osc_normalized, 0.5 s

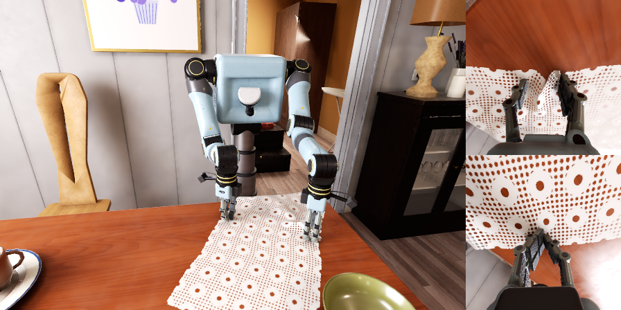R 508 -171 9, -2 1 -100, 82 -57 -2, 0. L 619 86 9, 0 0 -100, 83 -55 0, 58. Camera 1190 -276 527, -91 16 -38, 17 99 2

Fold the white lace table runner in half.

[0.000, 0.000, 0.000, 0.000, 0.000, 0.000, 0.98, -0.001, 0.004, 0.012, 0.004, -0.001, -0.001, 0.32]
